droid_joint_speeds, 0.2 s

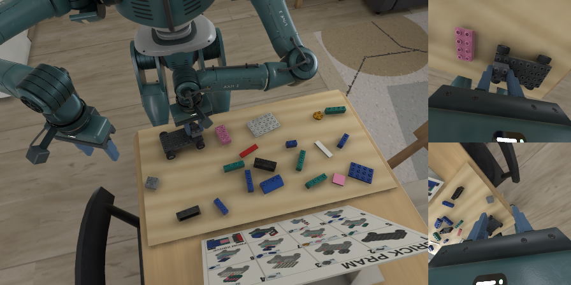R joints 96 45 -87 100 -85 96 -101, 467 -200 239, 0 0 -100, -40 -92 0, 54. L joints 58 19 -81 113 61 -99 100, 329 13 61, 0 0 -100, 18 -98 0, 30. Torso joints 347. Base. Camera 793 21 752, -50 5 -86, 18 98 -4

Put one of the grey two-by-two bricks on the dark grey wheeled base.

[0.00, 0.00, 0.00, 0.00, 0.00, 0.00, 0.00, 0.51, 0.00, -0.01, -0.01, 0.00, -0.02, 0.01, 0.01, 0.62, 0.001, 0.000, 0.000, 0.00]
